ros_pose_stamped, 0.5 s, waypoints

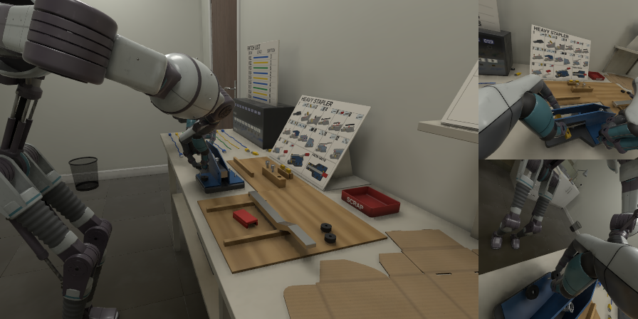R 537 -152 67, 18 19 -97, -71 70 0, 10, tips 22 37 153, 24 79 155, 9 55 83. L 560 -3 103, 11 -69 -71, -99 -16 0, 17, tips 21 -32 153, 23 -84 154, 9 -55 93. Camera 534 -1143 385, 14 95 -30, 99 -14 0
right_pose: {position: {x: 0.5373, y: -0.1523, z: 0.0665}, orientation: {x: -0.384, y: 0.914, z: 0.052, w: 0.120}}
right_gripper: {position: 0.0099}
right_thumb: {thumb_x: 0.0220, thumb_y: 0.0370, thumb_z: 0.1530}
right_index: {index_x: 0.0237, index_y: 0.0793, index_z: 0.1551}
right_middle: {middle_x: 0.0086, middle_y: 0.0552, middle_z: 0.0829}
left_pose: {position: {x: 0.5597, y: -0.0029, z: 0.1031}, orientation: {x: 0.706, y: -0.598, z: 0.289, w: 0.246}}
left_gripper: {position: 0.0173}
left_thumb: {thumb_x: 0.0214, thumb_y: -0.0317, thumb_z: 0.1533}
left_index: {index_x: 0.0227, index_y: -0.0841, index_z: 0.1544}
left_middle: {middle_x: 0.0086, middle_y: -0.0546, middle_z: 0.0931}

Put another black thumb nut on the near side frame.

right_pose: {position: {x: 0.5389, y: -0.1497, z: 0.0613}, orientation: {x: -0.380, y: 0.916, z: 0.050, w: 0.121}}
right_gripper: {position: 0.0000}
right_thumb: {thumb_x: 0.0227, thumb_y: 0.0415, thumb_z: 0.1521}
right_index: {index_x: 0.0242, index_y: 0.0748, index_z: 0.1542}
right_middle: {middle_x: 0.0086, middle_y: 0.0551, middle_z: 0.0825}
left_pose: {position: {x: 0.5601, y: -0.0028, z: 0.1036}, orientation: {x: 0.706, y: -0.598, z: 0.290, w: 0.246}}
left_gripper: {position: 0.0175}
left_thumb: {thumb_x: 0.0215, thumb_y: -0.0312, thumb_z: 0.1528}
left_index: {index_x: 0.0224, index_y: -0.0840, index_z: 0.1553}
left_middle: {middle_x: 0.0086, middle_y: -0.0545, middle_z: 0.0931}
